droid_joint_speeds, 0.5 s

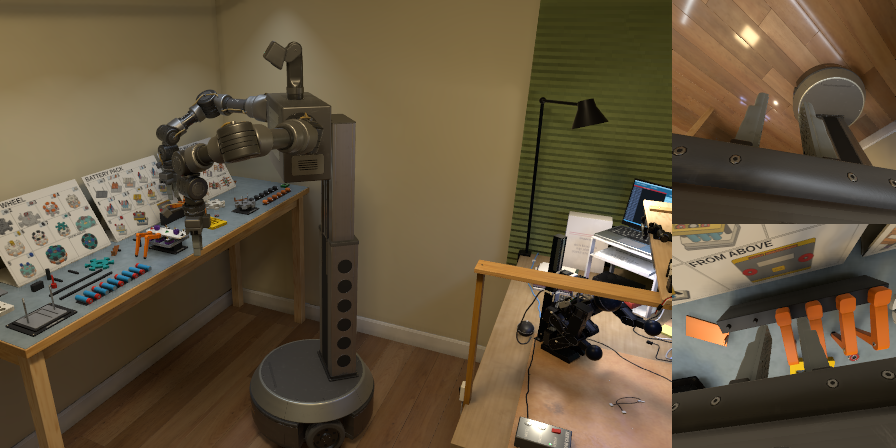R joints 93 49 -125 79 -58 8 -18, 534 -477 114, 0 0 -100, -65 -76 0, 29. L joints 106 52 -123 116 -68 0 -39, 447 371 200, 0 0 -100, -17 -99 0, 34. Torso joints 884. Base. Camera 445 2007 900, -25 -90 -36, -96 26 0

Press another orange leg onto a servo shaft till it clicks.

[-0.13, -0.04, 0.01, -0.10, 0.10, -0.02, -0.03, 0.74, 0.00, 0.00, 0.00, 0.00, 0.00, 0.00, 0.00, 0.69, 0.000, 0.000, 0.000, 0.000]
